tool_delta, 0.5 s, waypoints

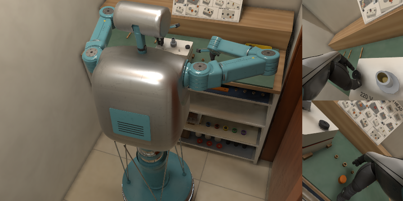R 242 1103 1248, 0 100 0, 32 0 95, 96, tips 15 -12 123, 21 102 125, 4 106 125. L -59 1051 1396, 0 100 0, 44 0 -90, 22, tips 15 -21 124, 15 -72 125, 6 -43 74. Base. Camera 1984, -8 74 66, 99 10 0

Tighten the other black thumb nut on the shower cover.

Rt500500500i500503499m500500500 L500501500500500501496t500496500i500503500m500499500
